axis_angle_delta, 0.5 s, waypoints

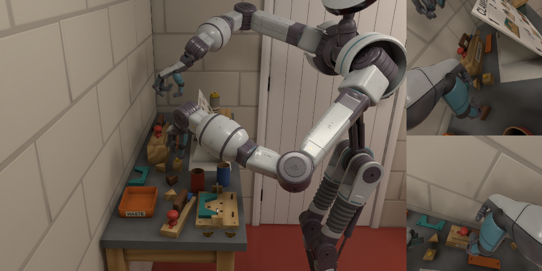R 759 -149 306, 6 13 -99, 96 -27 2, 23, tips 24 28 133, 25 88 135, 8 54 93. L 730 63 119, 10 2 -100, -40 92 -3, 19, tips 24 -30 134, 26 -84 135, 9 -55 93. Base. Camera 692 1511 815, -5 -92 -39, -100 6 0

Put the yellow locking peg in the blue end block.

right position: 0.0 0.0 0.0; gripper: 2.3; thumb: 0.0 -0.1 0.0; index: 0.0 0.0 0.0; middle: 0.0 0.0 0.0
left position: 0.1 -8.6 -3.3; rotation: 0.08 -0.57 -0.82 16.0; gripper: 1.6; thumb: 0.0 -0.3 0.0; index: 0.0 0.1 0.0; middle: 0.0 0.0 -0.1
base: 0.0 0.0 0.0
